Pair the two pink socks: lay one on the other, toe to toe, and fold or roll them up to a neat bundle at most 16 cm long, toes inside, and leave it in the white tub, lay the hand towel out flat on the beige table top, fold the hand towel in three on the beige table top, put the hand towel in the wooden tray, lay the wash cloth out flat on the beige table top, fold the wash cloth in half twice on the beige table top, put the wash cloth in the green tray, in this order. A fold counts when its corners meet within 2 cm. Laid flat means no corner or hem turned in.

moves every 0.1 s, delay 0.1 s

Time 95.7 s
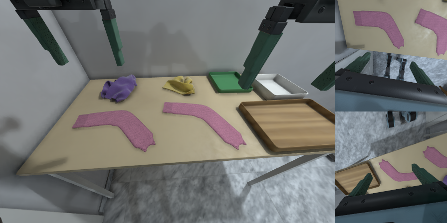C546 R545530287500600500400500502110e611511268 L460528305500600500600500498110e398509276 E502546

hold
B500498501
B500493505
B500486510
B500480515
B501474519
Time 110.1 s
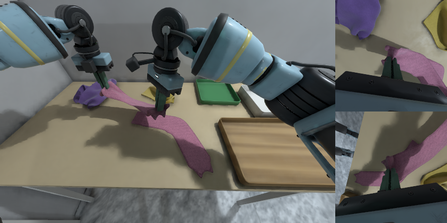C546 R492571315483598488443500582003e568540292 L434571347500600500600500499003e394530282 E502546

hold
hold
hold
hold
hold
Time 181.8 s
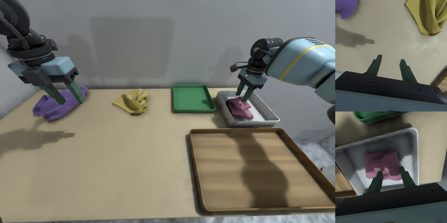C546 R589590357501600494496506600046e599540284 L423563315500600500600500508050e371529261 E502546

R499473493
R498475492500499501500e508484493
R497477489501496501500
R497479487502494500503
R496484485503492500500
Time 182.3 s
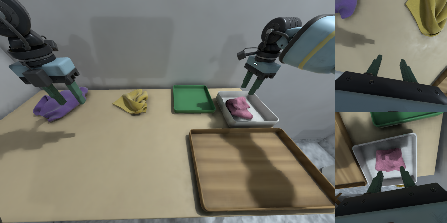C546 R588576352500600495491505600049e605531279 L423564315500600500600500508050e371529262 E502546

R494487484504492501500
R495492488503494501500
R497495493501496500500
R498498497500498500500
hold
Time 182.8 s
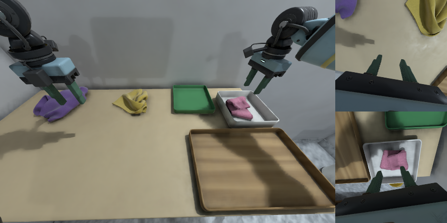C546 R586572346500600500481500598049e612530274 L423564315500600500600500508050e371529261 E502546

hold
hold
B500503501
B500509503
R499500500 B500515505
B500520506
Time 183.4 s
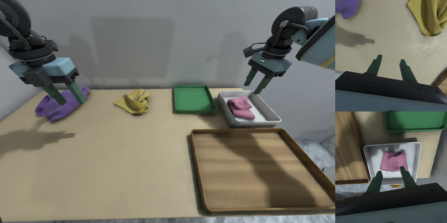C546 R586572346500600500481500598049e611530275 L423564315500600500600500508050e371529261 E502546

B500525508
B500529509
B500532510
B500534511
B500535511
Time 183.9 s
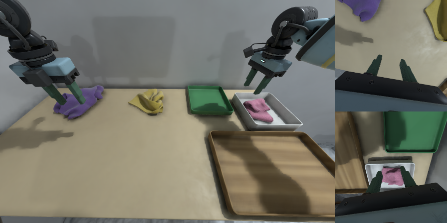C546 R586572346500600500481500598049e614530274 L423564315500600500600500508050e374529262 E502546

B500535511
B500533511
B500531510
B500529509
B500525508
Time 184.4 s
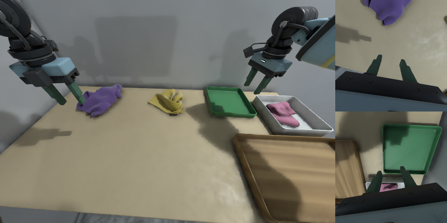C546 R586572346500600500481500598049e614530274 L423564315500600500600500508050e373529262 E502546

B500520507
B500515505
B500509503
hold
hold
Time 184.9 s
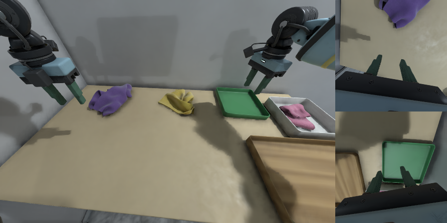C546 R586572346500600500481500598049e612530274 L423564315500600500600500508050e372529262 E502546

Re500504500 Le501504501
R499500497500498500500 L501500502
R496498493500496500500 L501501505500499500500
R494494488500494500500 L502499511500498500500
R493496481500491500500 L503502516500498500500
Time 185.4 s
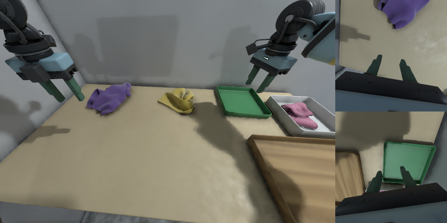C546 R585568342500600500476500597049e614528272 L424562317500600500600500510050e373527263 E502546

R490494475500487500500 L505504522500497500500
R488492470500484500500 L505506526500496500500
R487493468500482500500 L505506527500495501500
R486494468499482500500 L505505526501495501500
R485494469499482501500 L505504526501495500500
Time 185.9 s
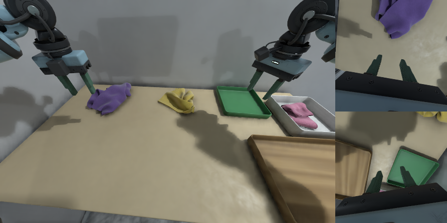C546 R579565328501600501451500587049e620528266 L426564329500600499599501516050e379527270 E502546

R484494469499482501500 L503505527501494500500
R484493469499482500500e507496491 L502507526500494500500
R485492468499482500500 L500508525500494500500
R485492468500482500500 L498509523501493500500
R486493467500482500500 L496510522501493500500
